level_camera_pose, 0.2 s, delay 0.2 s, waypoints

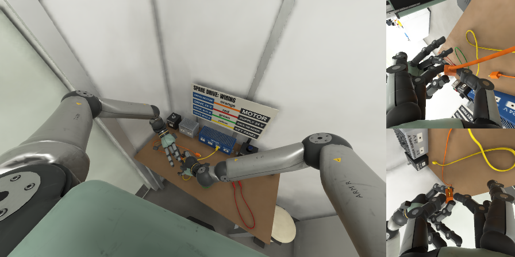R -54 653 331, -45 63 63, -1 70 -71, 14, tips 0 -18 144, 23 77 145, 0 14 146, -23 77 145. L -79 661 349, 54 58 -61, 6 70 71, 17, tips 0 18 144, 23 -87 141, 0 -17 146, -23 -89 140. Base. Camera 813, 0 76 65, 100 0 0
R486663333455563563499570429014t500500500i500500500m500500500r500500500 L480665337554558439506570571017t500500500i500500500m500500500r500500500 B500500500

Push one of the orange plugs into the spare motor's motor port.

R489659329455564563499570428031t500490500i500514492m500509499r500514492 L478663340554558439506570571002t500474486i500503502m500540476r500503501 B501500500
